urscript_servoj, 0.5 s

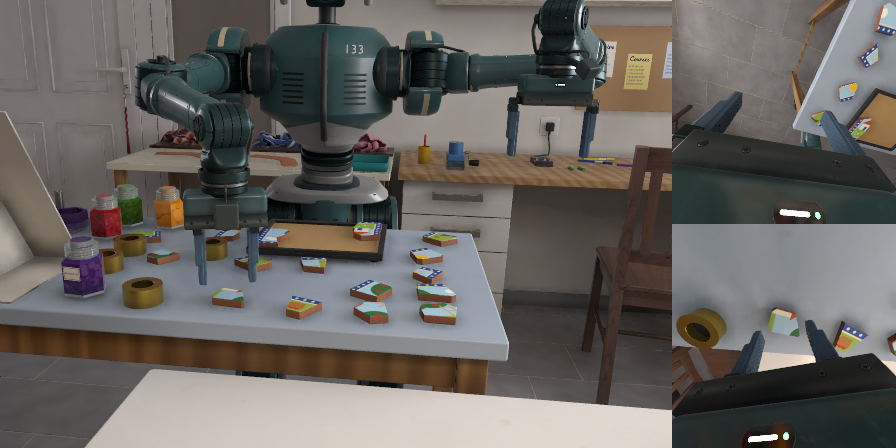R joints 86 11 -95 47 -89 83 -157, 609 -109 44, 0 0 -100, -23 97 0, 58. L joints 102 77 -86 107 -82 104 -148, 397 391 202, 0 0 -100, 0 -100 0, 110. Torso joints 358. Base. Camera 1405 65 343, -96 -3 -27, -3 100 2
servoj([1.4987, 0.1970, -1.6616, 0.8286, -1.5507, 1.4432, -2.7434]) # right
rq_move(121) # right
servoj([1.7868, 1.3359, -1.5057, 1.8695, -1.4386, 1.8178, -2.5893]) # left
rq_move(0) # left
set_torso([0.358])
set_base([0.000, 0.000, 0.0000])

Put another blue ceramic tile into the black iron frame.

servoj([1.4736, 0.1957, -1.6684, 0.8194, -1.5606, 1.4178, -2.7577]) # right
set_base([0.000, 0.000, 0.0001])
